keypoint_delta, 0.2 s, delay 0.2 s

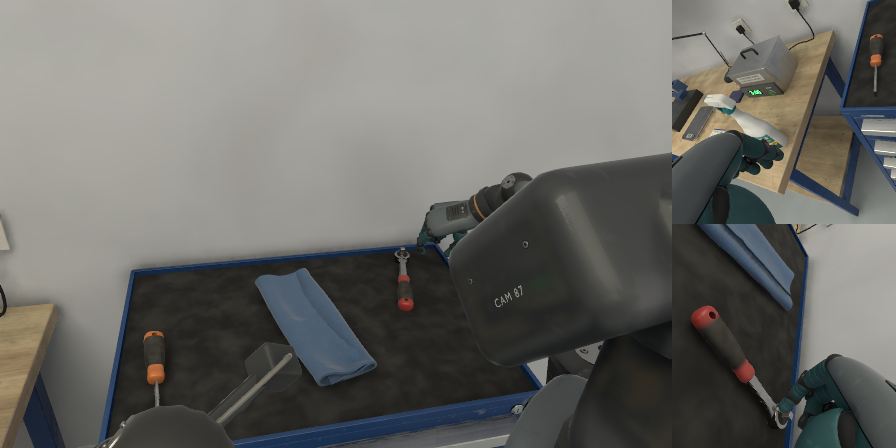R 232 571 894, -4 91 41, -100 -5 2, 23, tips 15 20 124, 15 73 126, 6 43 74, -10 40 66, -22 39 60. L -146 407 205, 0 100 0, 85 0 -53, 96, tips 15 12 123, 21 -106 124, 4 -106 125, -13 -107 122, -28 -104 102. Camera 1601, 2 50 87, 100 -4 0

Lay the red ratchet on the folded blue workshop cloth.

R448523502498500500507501500t500501500i500500500m500501501r500500500l500501499 L499500500500501500500501500
